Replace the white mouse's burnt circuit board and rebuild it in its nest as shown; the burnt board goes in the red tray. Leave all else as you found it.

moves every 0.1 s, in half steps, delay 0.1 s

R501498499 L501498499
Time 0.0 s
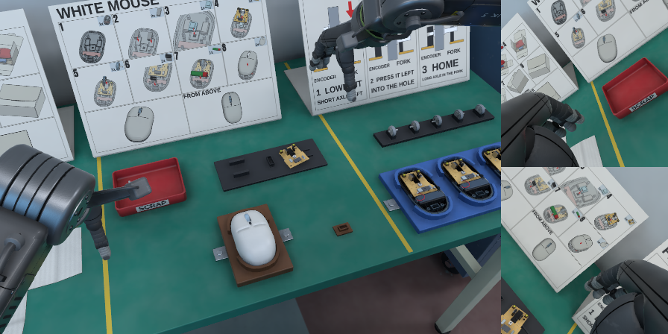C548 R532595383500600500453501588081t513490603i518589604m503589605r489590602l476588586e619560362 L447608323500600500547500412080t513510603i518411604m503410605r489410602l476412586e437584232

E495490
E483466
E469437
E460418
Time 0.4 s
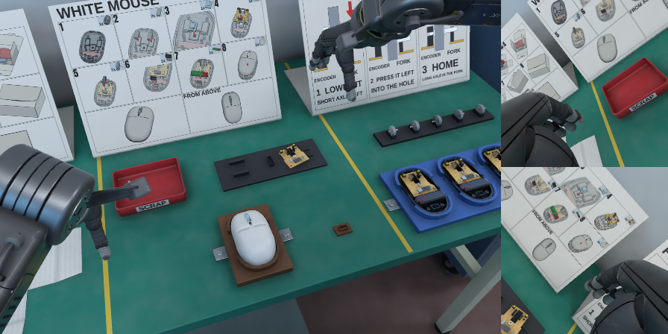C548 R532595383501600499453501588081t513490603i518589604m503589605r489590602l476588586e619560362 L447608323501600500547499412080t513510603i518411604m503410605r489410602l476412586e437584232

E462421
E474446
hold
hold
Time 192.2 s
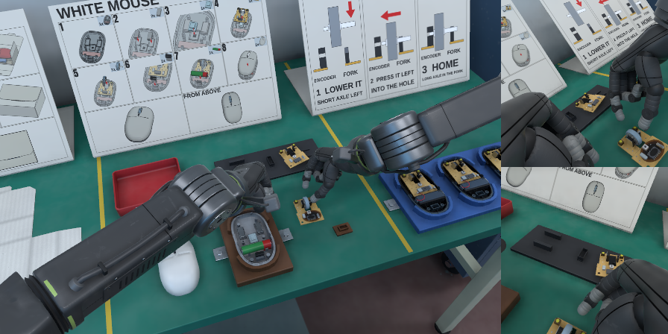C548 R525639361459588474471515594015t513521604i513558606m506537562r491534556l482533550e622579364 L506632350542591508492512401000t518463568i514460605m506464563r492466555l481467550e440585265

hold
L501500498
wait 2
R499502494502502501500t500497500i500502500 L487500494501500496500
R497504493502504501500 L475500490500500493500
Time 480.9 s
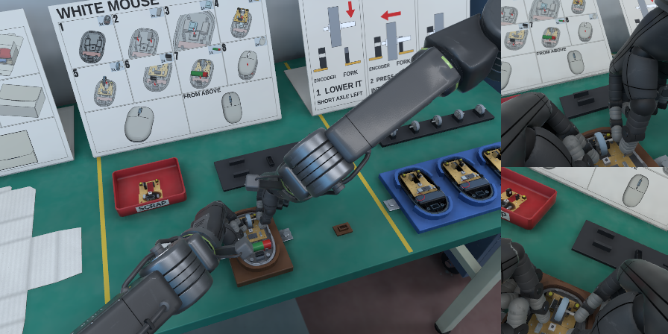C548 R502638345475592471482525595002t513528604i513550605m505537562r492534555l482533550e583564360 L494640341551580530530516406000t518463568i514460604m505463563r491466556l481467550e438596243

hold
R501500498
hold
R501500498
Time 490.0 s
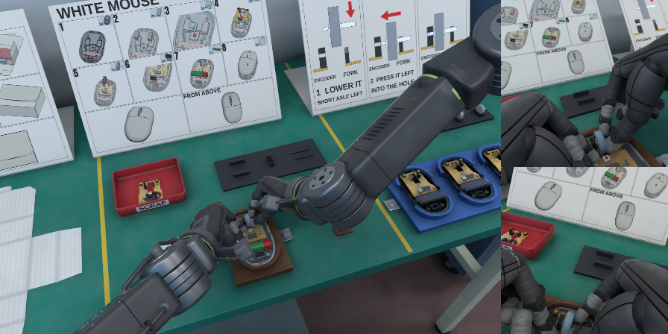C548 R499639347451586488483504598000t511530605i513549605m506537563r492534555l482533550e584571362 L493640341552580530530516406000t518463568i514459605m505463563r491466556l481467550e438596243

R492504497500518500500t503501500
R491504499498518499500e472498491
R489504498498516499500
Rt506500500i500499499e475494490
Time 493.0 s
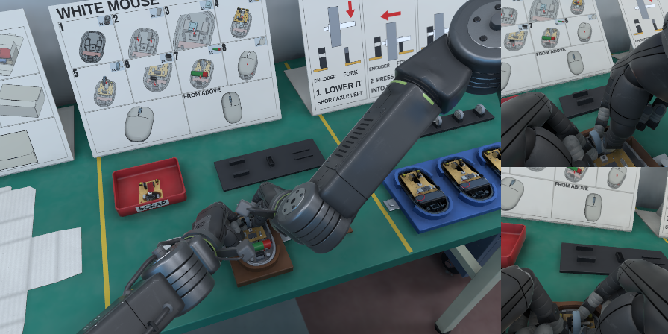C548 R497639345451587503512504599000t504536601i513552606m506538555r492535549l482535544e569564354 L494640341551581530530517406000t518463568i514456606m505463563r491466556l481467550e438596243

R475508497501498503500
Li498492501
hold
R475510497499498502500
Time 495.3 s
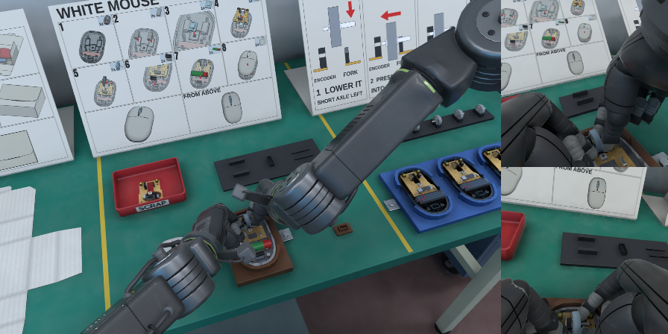C548 R497639346454588492511515598000t504535602i513551605m506538554r492535549l482535544e572564356 L494640340551580531530517406000t518463568i514455606m505463563r491466556l481467550e438596243

R482510497503484502500
R485508497503484502500 Li500503498
R485508497505486503500 Li500503498
R487508498505486503500 Li500503498
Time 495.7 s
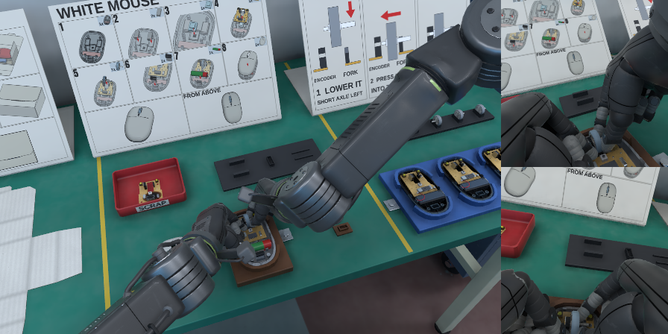C548 R497639346454588490502513599000t505534602i513551605m506538554r492535549l482535544e574563356 L494640341551580531530517406000t518463568i514456606m505463563r491466556l481467550e438596243

R487508498505486503500 Li500503498
R487508498503486502500 Li500503498
R488508499502486504500 Li500504498
hold
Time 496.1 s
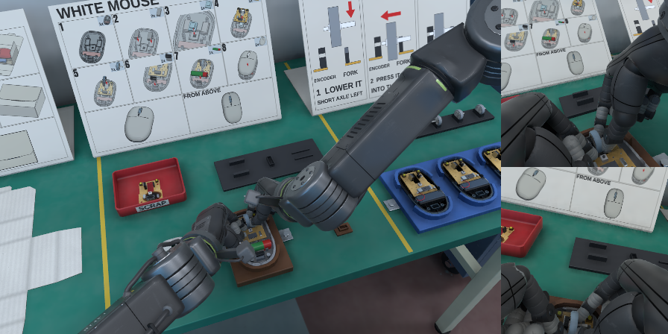C548 R497639346454588489495510599000t507533603i513550605m506538554r492535549l482535544e576563357 L494640341551580531530517406000t518463568i514456606m505463563r491466556l481467550e438596243

Li500504498
R486508495502498501500 Li500504498
Li500504498
Li500504498
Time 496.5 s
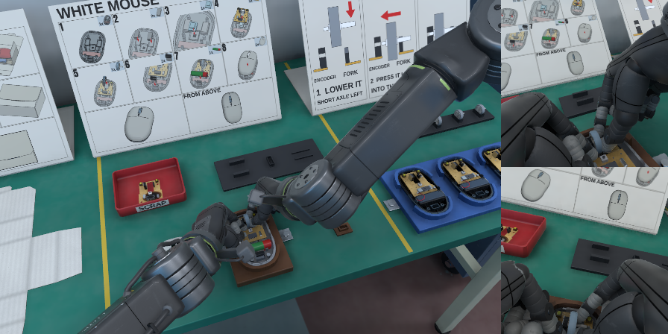C548 R497639346453588488492510599000t507532603i513549605m506538554r492535549l482535544e577563358 L494640341551580531530517406000t518463568i514457605m505463563r491466556l481467550e438596243

Li500504498
R489508498502494501500 Li500504498
R491506499502490501500e507514507 Li500504498
R496506499502488501500 Li500504498
R497506501501488503500e520524514 Li500504498
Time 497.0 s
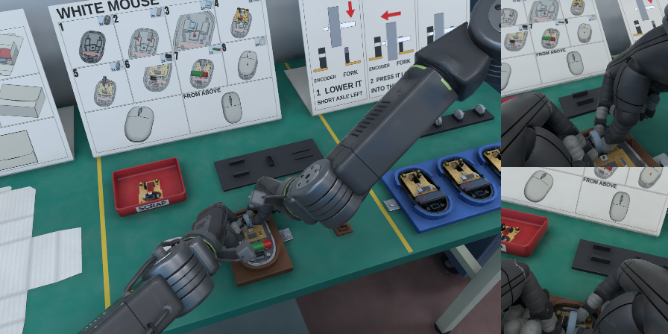C548 R498639346454588487489509599000t508532603i513549605m506538554r492535549l482535544e578563358 L494640341551580531529517406000t518463568i514457605m505463563r491466556l481467550e438596243

R500506500501488503500i501493498 Li500504498
R502506501501488503500
R502504501502488501500
R502504501502490501500t502505498 Li500502499
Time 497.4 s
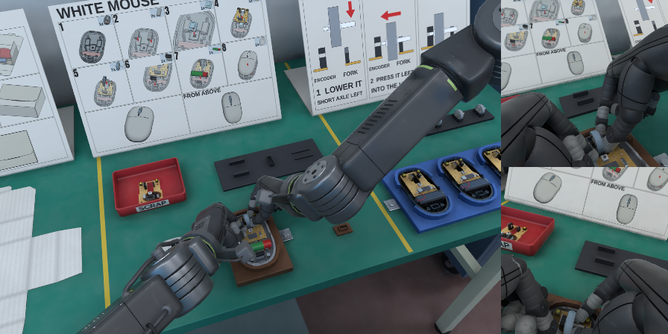C548 R498639347454587484483509598000t510531604i513548605m506538554r492535549l482535544e581565360 L494640341551580531529517406000t518463568i514459605m505463563r491466556l481467550e438596243

R501504498502490501500
R503502499502490501500
R503502499503490499500t500506499i501495499 Li499501499
R502500501503490499500 Li499500499
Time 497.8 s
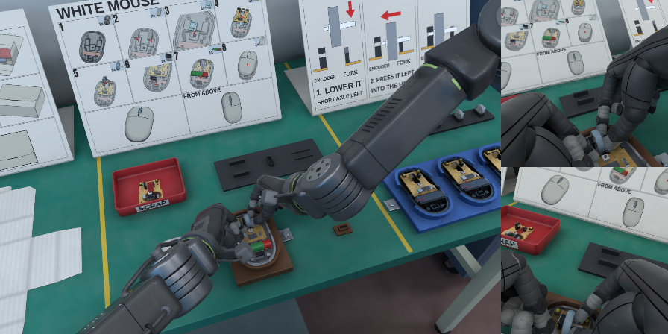C548 R498639347454587482477508597000t511530604i514547605m506538554r492535549l482535544e583565361 L494640341552580531530517406000t518463568i515460605m505463563r491466556l481467550e438596243

R502500501 Li499499499
hold
Rt499504499i500497499 Li499498500
R502502501t499503499i500498499m500499501r500500501l500499501 Li499498500
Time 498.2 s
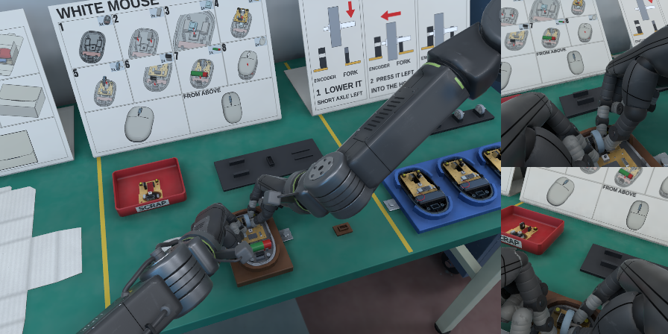C548 R498639347455587481473507596000t512530604i514547605m506538554r492535549l482535544e584565361 L494640341552580531529517406000t518463568i514459605m505463563r491466556l481467550e438596243

Rt500502499i500499499m500499502r500499502
Rt500501500i500499500m500500502 Li498497500
R502500501i500499500m500501500r500500499
R502496501503498499500t499500500i500501500m500500499l500501499 Li498497500
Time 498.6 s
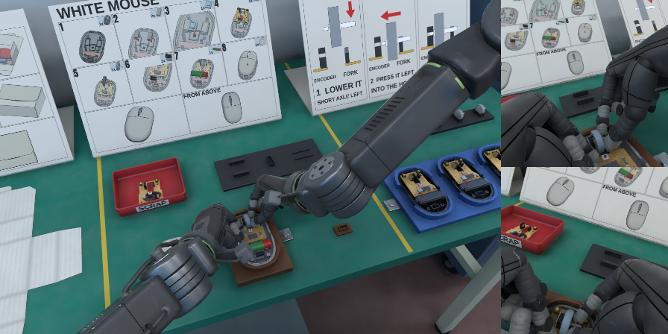C548 R499639347455587481473507596000t512530604i514547605m506537556r492535550l482534545e584565361 L494640340552580530529517406000t518463568i514459605m505463563r491466556l481467550e438596243

Rt500499500m500500498 Li498497500
R503494499506498499500t500498500i500503500 Li498496500
R501494498t500498499
R501494498506498499500t500495499i499506500m500500501r500500501l500500501 Li498495500
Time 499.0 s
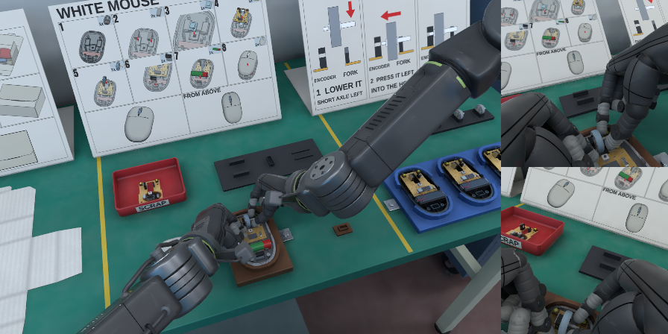C548 R499638347455588483472505596003t512528605i514549605m506537554r492535549l482535544e584564361 L494640340552580530529517406000t518463568i514459605m505463563r491466556l481467550e438596243

R497496498t500491500i499510500m500500502r500499504l501499503
R495498497506498499500t501492500m500498504l500499503
R492500497506498499500m500498504r500499504l500500502 Li498495501
R492500497507498500500i500502500m499500505l500499502 Li498494501
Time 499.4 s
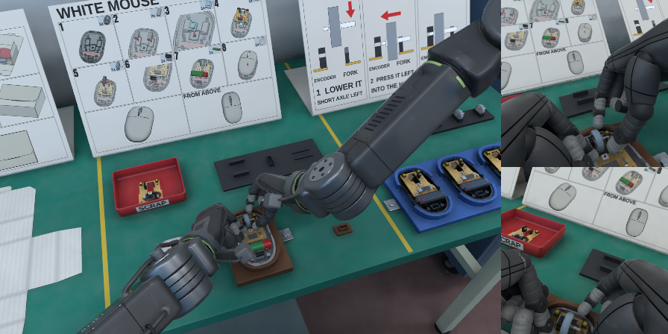C548 R498638346456589485472502596015t512520604i513559605m506536557r492534552l482534547e584564360 L494640340552580530529517406000t518463568i514459605m505463563r491466556l481467550e438596243

R491500496m499501504r500500502l501499503 Li498494501
R491500496504498501500 Li498494501
Rr500500501l500500501
R497500501503498499500 Li498494501
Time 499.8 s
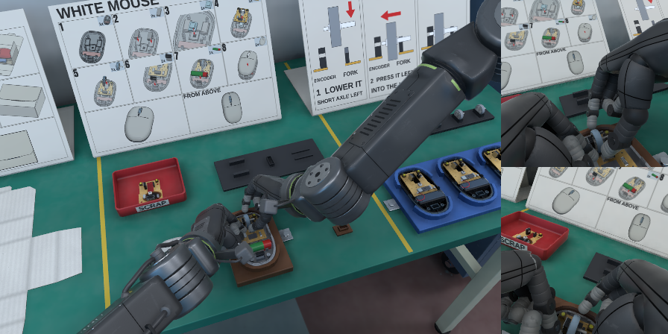C548 R497638346456589487470499596017t512519604i513560605m505536562r492534555l482533550e581564360 L494640340552580530529517406000t518463568i514458605m505463563r491466556l481467550e438596243

R500500500 Li498493501
hold
hold
Rt500504500i500496500
R498502499 Li497493501
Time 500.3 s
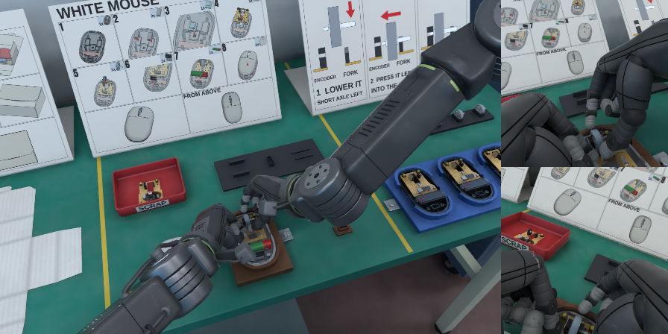C548 R497638346457589488470499595017t512519604i513560605m505536562r492534555l482533550e581564359 L494640340552580530529517406000t518463568i514458605m505463563r491466556l481467550e438596243

Ri500496500
Rt500503500i500496500 Li497492501
Rt500503500i500496500 Li497492501
R500500500 Li497492501
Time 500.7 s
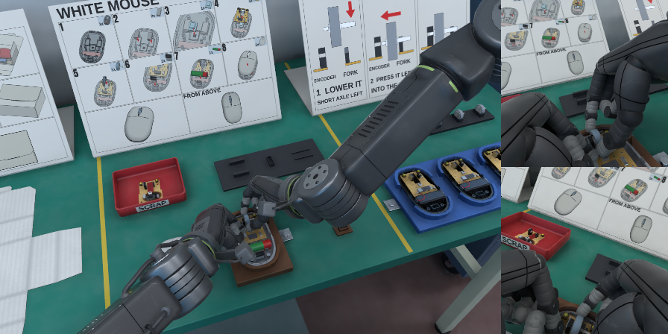C548 R496638346457589488470499595010t512523604i513555605m505537562r492534555l482533550e581564359 L494640340552580530529517406000t518463568i514458605m505463563r491466556l481467550e438596243

Ri500497499 Li497492501
Rt501506499i501493498m500500498r500500498l500500499 Li497492501
Rt501509498i501490497m500500497l501500498 Li497492501
Ri501491497r500500497
Rt501510497i501490497m500500497l501500498
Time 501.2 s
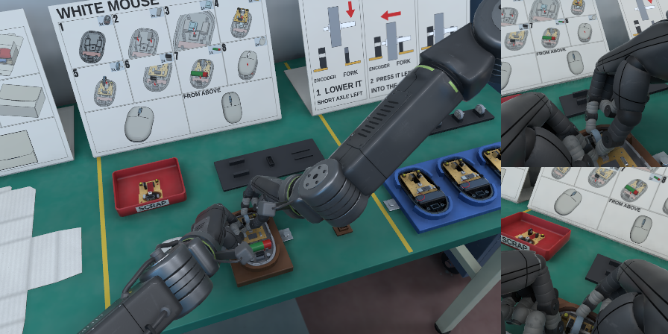C548 R496638346457589488470499595009t513524604i513554605m505537560r492534554l482533549e581564359 L494640340552580530529517406000t518463568i514458605m505463563r491466556l481467550e438596243

Rr500500498l500500498 Li497491501
Rm500500497r500500498l500500498 Li497491501
Rr500500498l500500498 Li497491501
Li497491501
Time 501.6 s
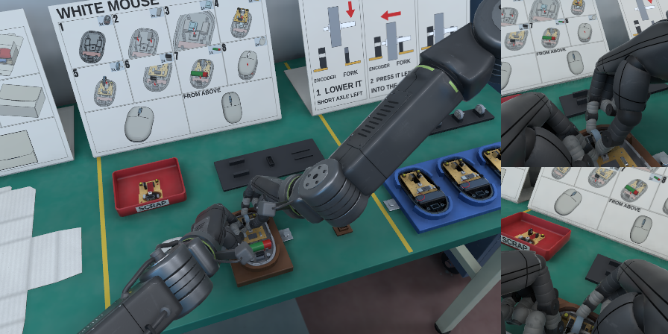C548 R496638346457589488470499595008t513525604i513554605m505537557r492534551l483533546e581564359 L494640340552580530529517406000t518463568i514458605m505463563r491466556l481467550e438596243

Rm500500498r499500498l500500498 Li497491501
R499502502 Li497491501
Li497491501
Rm500501498r500501499l500501499 Li497491501
Li497491501
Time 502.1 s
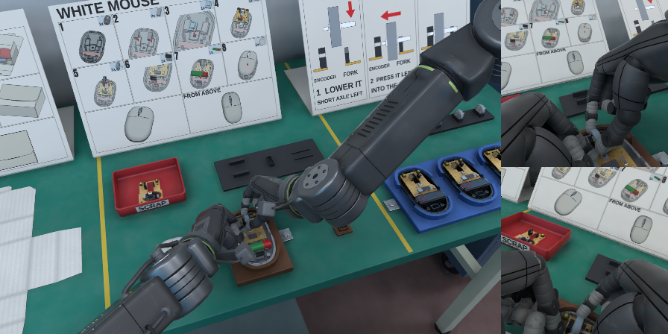C548 R496638346457589488470499595008t512524604i513553605m505537554r491533549l482533544e580564359 L494640340552580530529517406000t518463568i514458605m505463563r491466556l481467550e438596243

Li497491501
Li497491501
Li497491501
R502502501r500501499l500501499 Li497491501
Li497491501
Li497491501
R502502501 Li497491501
Li497491501
Li497491501
Li497491501
Li497491501
Li497491501
hold
hold
R503502502
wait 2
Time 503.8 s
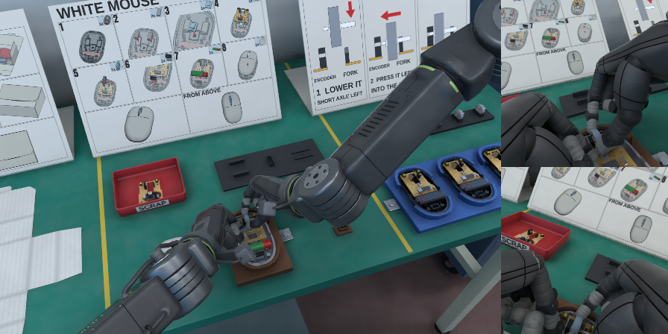C548 R496638346456589487470499595009t513524604i513553605m505538553r492535547l482535542e581564359 L494640340552580530529517406000t518463568i514458605m505463563r491466556l481467550e438596243

Rt499510498r500501500
hold
hold
R503502499
Li497491501
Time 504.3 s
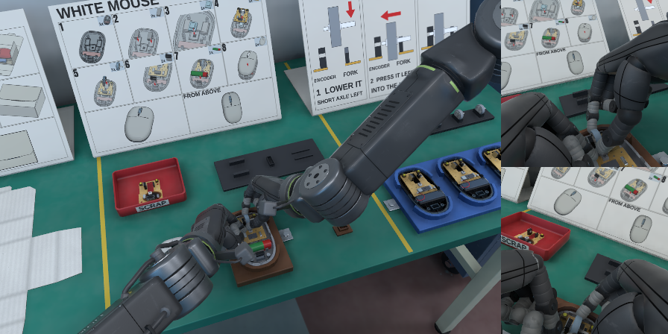C548 R496638346456589487470499595009t513524604i513553605m505538553r492536547l482535542e581564360 L494640340552580530529517406000t518463568i514458605m505463563r491466556l481467550e438596243

hold
hold
hold
Rt498510497 Li497490501
R503500502
hold
hold
Li497491501
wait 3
Li497491501
Li497491501
Li497491501
Li497491501
Li497491501
Li497491501
Li497491501
R502500501 Li497491501
Li497491501
Li497491501
Li497491501
Rt498509497i501492498 Li497491501
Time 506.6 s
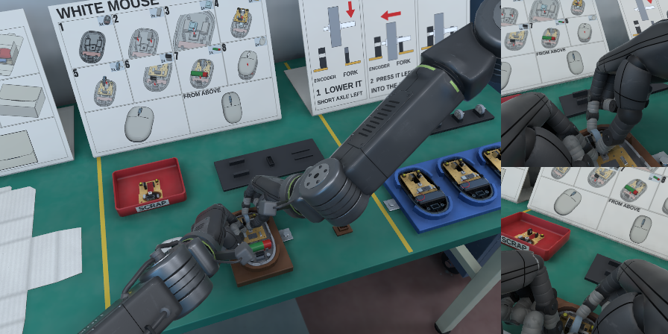C548 R496638346456589487470499595009t513524604i513553605m505538553r492536547l482535542e581564360 L494640340552580530529517406000t518463568i514457605m505463563r491466556l481467550e438596243

Rt499504499i500497499 Li497491501
Rt500499500i500501500 Li497491501
Rt500499500i500501500
Rt500498500i500501500
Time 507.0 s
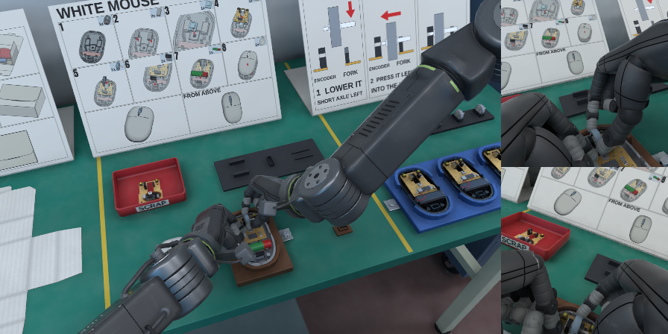C548 R497638346457589487470499595011t513523604i513555605m505538553r492536547l482535542e581564360 L494640340552580530529517406000t518463568i514457605m505463563r491466556l481467550e438596243

Rt500498500i500502500
Rt500498500
Ri500501500
Ri500501500m500499504r500500503l500499503
Rt500499500i500501500m500500505r500499503
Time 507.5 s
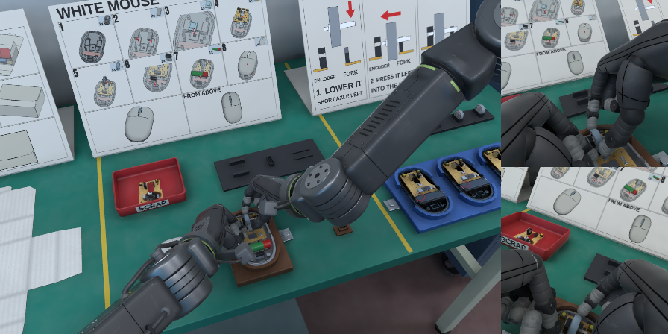C548 R497638346457589488470499595014t513521604i513557605m505538553r492536547l482535542e581564360 L494640340552580530529517406000t518463568i514457605m505463563r491466556l481467550e438596243

Rm500500505r500498506l501498505
R502496501i500501500m500498504l500499502
R503490502m500499504r500500503l500500501
R506484502r500500502l500500501
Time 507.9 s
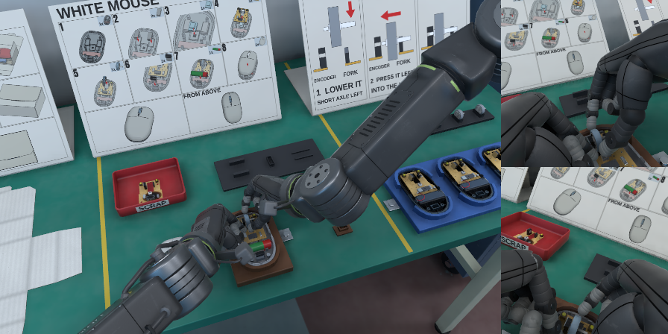C548 R497638346457589488470499595015t513520604i513558605m505537558r492534553l482533547e581564360 L494640340552580530529517406000t518463568i514457605m505463563r491466556l481467550e438596243

R506480502
R512476504m500501502r500499502l501499503 L500514500
R520472506 L499512502
R529470508 L499510502
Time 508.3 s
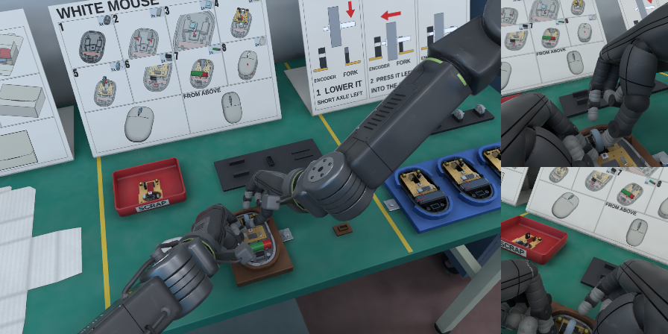C548 R498635346456589488470499595015t513520604i513559605m505536561r492534555l482533548e583562360 L494640340552580530529517406000t518463568i514457605m505463563r491466556l481467550e438596243

R530468509 L498508503
R532476510500490500500 L498506503
R535482512500478500500 L498504503
R540490513501468498500 L496498502
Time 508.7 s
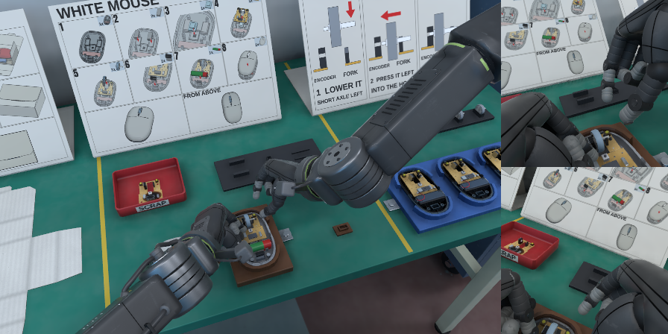C548 R503630348456589487469498595015t513520604i513559605m505537562r492533556l483532550e589558360 L493640340552580530529516406000t518463568i514458605m505463563r491466556l481467550e438596243

R543492512501464498500 L494490498
R541494514499464497500 L492484497
R540492513499462497500 L491478496
R541492514499462497500e568498501 L491478496499510504500i500504499
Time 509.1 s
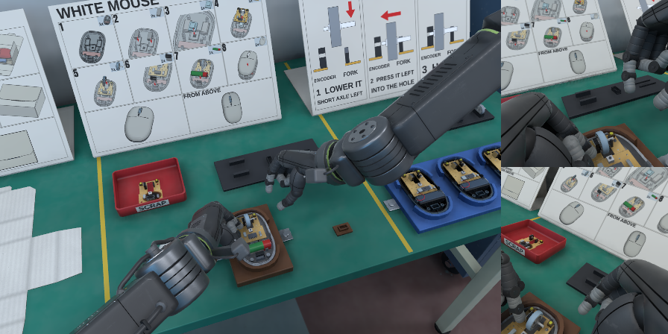C548 R509628350461590479451498587015t513520604i513559605m505537562r492533556l483532550e602556361 L492639341551580530530516406000t518463568i513453606m505463563r491466556l481467550e437595242

R541492514499462497500e568504501 L489480495500522510500i501506498
R541494514501462498500e563506497 L489480495503532514500i501506498
R540494513500462500500e553500493 L489478495503536517500
R539494510500462500500e544490489 L487476494505536518500
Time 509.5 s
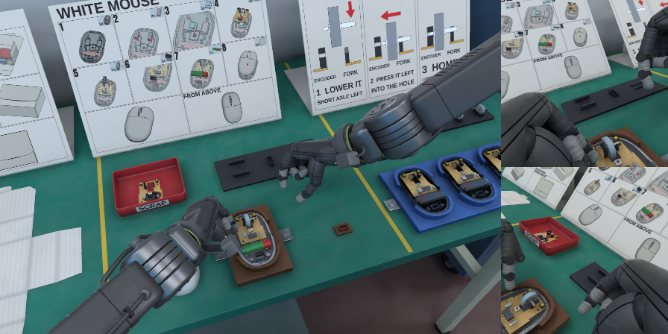C548 R516627352468590471433500574015t513520604i513559605m505537562r492533556l483532550e613556361 L490636340551583525519517403000t518463568i515460604m505463563r491466556l481467550e437590242

R540494508499464497500e534480487 L487476494505538518500
R539494510499464497500e526474484 L488476492505538518500i500499501
R538492512501464498500 L488478492503538517500
R528494509500472500500 L487482491503538517500
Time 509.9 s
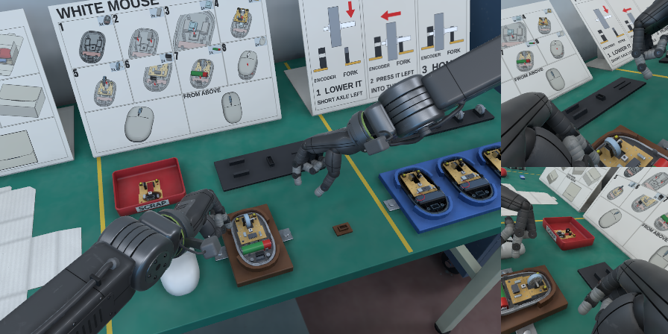C548 R523626354476590465418500558015t513520604i513559605m505537562r492533556l483532550e620554359 L488632339546587516496520402000t518463568i515461604m505463563r491466556l481467550e436583242

L485490490503538517500i500499500
L482496488503540517500
L479500485506540516500
L479500485506540516500e500504507
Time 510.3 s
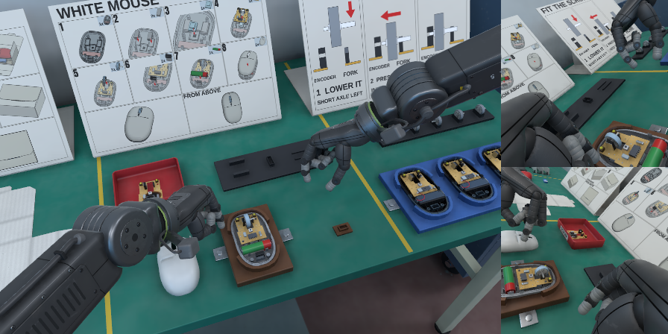C548 R526626355480590462412500547015t513520604i513559605m505537562r492533556l483532550e623554358 L485630337540591508473520406000t518463568i515461604m505463563r491466556l481467550e436583242

L477500487506540516500
L479500488505538518500
R503500499 L479500488502538518500
L479500488504538519500
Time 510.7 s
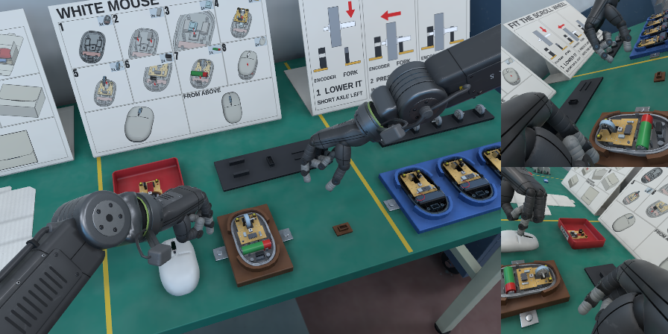C548 R526626355480590462412501547015t513520604i513559605m505537562r492533556l483532550e623553358 L481631335533594503452520414000t518463568i515460604m505463563r491466556l481467550e436584243

L479500488503540517500
L479500485505540518500
L477500487503538517500
L479500485504538519500
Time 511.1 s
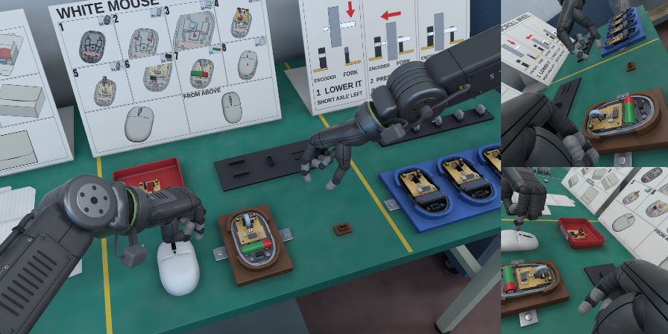C548 R526626355480590462412501547015t513520604i513559605m505537562r492533556l483532550e623553358 L476631332522597498430515430000t518463568i515460604m505463563r491466556l481467550e437584246

L479500488504538519500
L480500486504538519500
L479500488503538517500
L480500486503538517500e502490521
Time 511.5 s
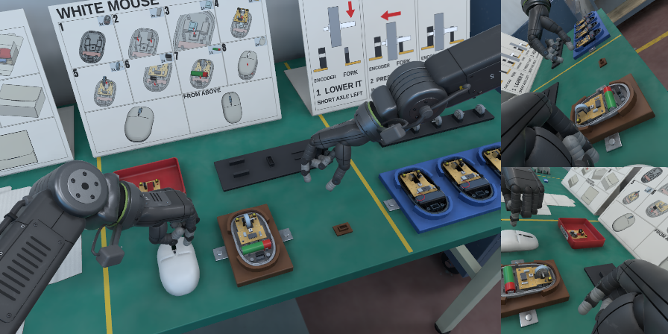C548 R526626355480590462412501547015t513520604i513559605m505537562r492533556l483532550e623553358 L472631330511599497415508448000t518463568i515460604m505463563r491466556l481467550e437584248

L480502486503538517500
L485502490503528514500
L492500494502516508500
hold
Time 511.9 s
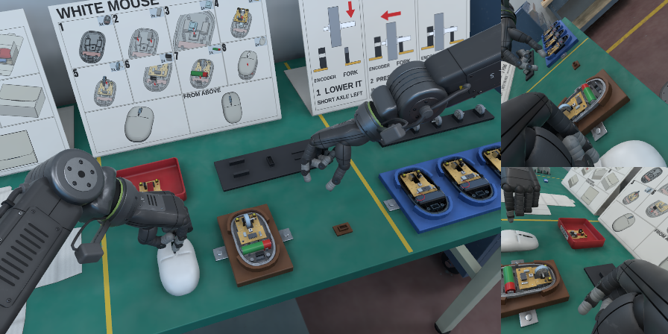C548 R526626355480590462412501547015t513520604i513559605m505537562r492533556l483532550e623553359 L468632328502600498406501466000t518463568i515460604m505463563r491466556l481467550e437582251

hold
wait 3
R502498497
R503498495
hold
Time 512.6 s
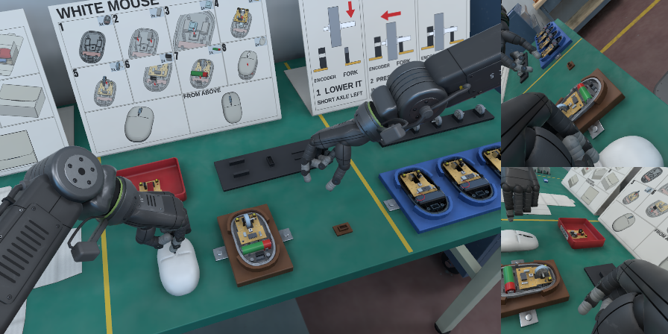C548 R526626355480590462412501547015t513520604i513559605m505537562r492533556l483532550e623553359 L467632328500600498405499470000t518463568i515460604m505463563r491466556l481467550e437582251

R502498497
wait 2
Lt500500501i499498501
Lt499500510i499488503m500500506
Lt498512529i500472503m499493523
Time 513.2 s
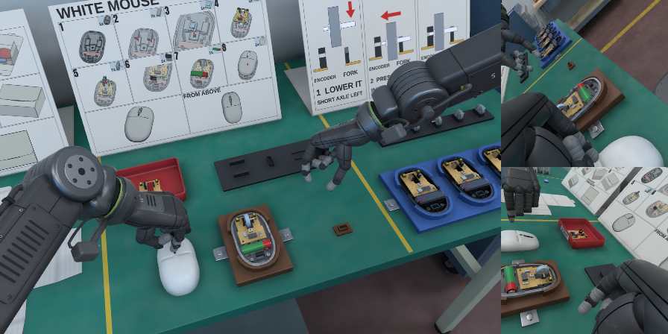C548 R527625355480590462412501547015t513520604i513559605m505537562r492533556l483532550e623553358 L467632328500600498405499470000t518463568i514458605m505463563r491466556l481467550e437582251

Lt496535535i502462500m499471538l501500500
Lt496545523i505463497m500452533
Lt498533508i505475496m501461518
Lt499517499i504486497m502476503
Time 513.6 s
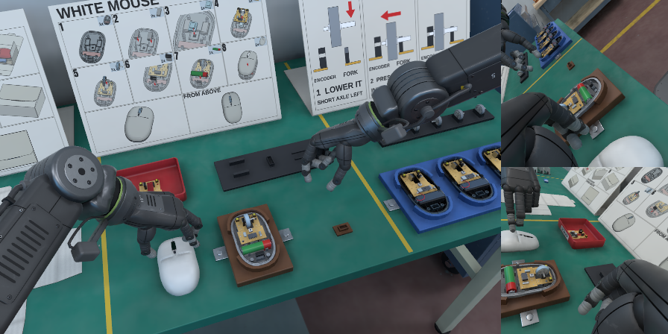C548 R527625355480590462412501547015t513520604i513559605m505537562r492533556l483532550e623553358 L467632328500600498405499470062t513499605i517421607m504428604r491466556l482467550e437582251

Lt500507499m501488500
hold
hold
hold
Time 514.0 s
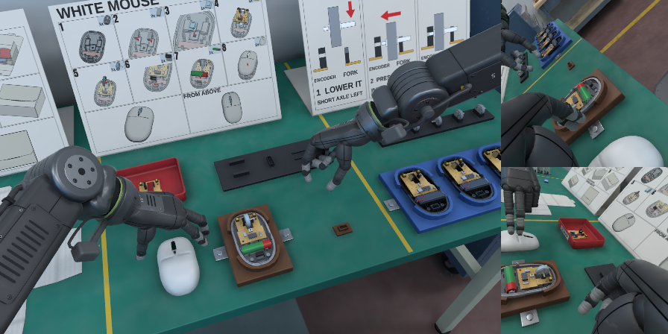C548 R527625355480590462412501547015t513520604i513559605m505537562r492533556l483532550e623553358 L467632328500600498405499470080t513510603i520411604m505410605r491466556l482468550e437582251

L501514498t500496501i500506501m500504500
L503528499t500495501m500505500
L503540499503502499500m500505500
L506542499t499496501m500501500
L504540498t499499500m500502500
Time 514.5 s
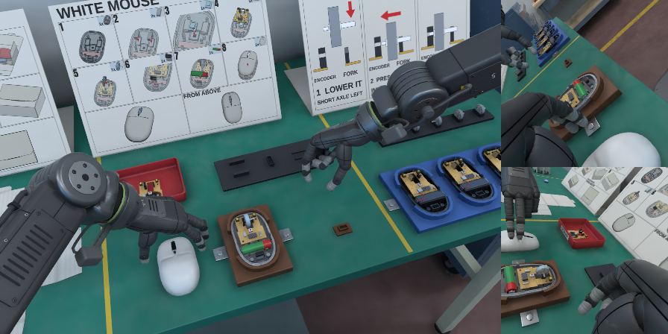C548 R527625355480590462412501547015t513520604i513559605m505537562r492533556l483532550e623553358 L467635328500600498405499470077t513505604i520417605m505415605r491466556l482468550e437584252

L504538498
L503530499502500501500m500501500
L503522499
L503512499
